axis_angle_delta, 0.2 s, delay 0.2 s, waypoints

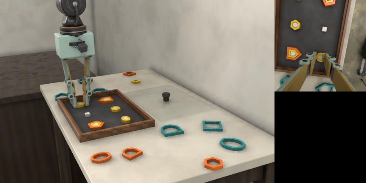R 902 26 33, 0 0 -100, -100 0 0, 30. Camera 647 -1132 459, 36 87 -33, 92 -39 -3

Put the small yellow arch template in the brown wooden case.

position: 0.0 0.0 0.0; rotation: -0.31 0.74 -0.60 0.2; gripper: 3.6
